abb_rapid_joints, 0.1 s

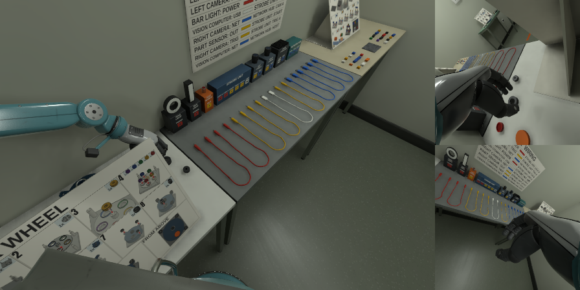R joints 41 56 5 99 70 -98 -12, 471 -438 343, 0 0 -100, 92 39 0, 34, tips 15 22 124, 24 71 125, 6 71 125. L joints 78 64 -104 93 117 -37 -62, 442 290 85, -1 0 -100, -36 93 1, 35, tips 15 -22 124, 24 -72 125, 6 -72 125. Torso joints 370. Base. Head 10 52. Camera 121 14 619, 60 11 -79, 18 -98 0
T_ROB_R: MoveAbsJ [40.7,56.1,4.6,98.7,70.5,-98.3,-11.7], vmax, fine, tool0;
T_ROB_R: g_MoveTo 34.3;
T_ROB_R: Set_thumb [15.1,22.0,124.3];
T_ROB_R: Set_index [23.7,71.4,125.1];
T_ROB_R: Set_middle [6.4,71.1,125.2];
T_ROB_L: MoveAbsJ [77.6,63.6,-103.6,92.6,116.8,-36.8,-61.5], vmax, fine, tool0;
T_ROB_L: g_MoveTo 34.5;
T_ROB_L: Set_thumb [14.9,-22.0,124.2];
T_ROB_L: Set_index [24.0,-71.5,125.1];
T_ROB_L: Set_middle [6.4,-71.6,125.4];
Set_torso [370.3];
Set_base [0.0,0.0,0.0];
Set_head [10.3,52.1];

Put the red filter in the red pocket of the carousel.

T_ROB_R: g_MoveTo 34.1;
T_ROB_R: Set_thumb [15.2,22.3,124.6];
T_ROB_R: Set_index [23.5,71.5,125.1];
T_ROB_R: Set_middle [6.4,71.6,125.9];
T_ROB_L: MoveAbsJ [80.6,65.9,-108.4,93.2,110.5,-27.5,-44.5], vmax, fine, tool0;
T_ROB_L: g_MoveTo 34.7;
T_ROB_L: Set_thumb [14.4,-21.5,124.6];
T_ROB_L: Set_index [24.0,-71.6,125.0];
T_ROB_L: Set_middle [5.9,-71.7,125.2];
Set_base [-0.1,0.1,0.0];
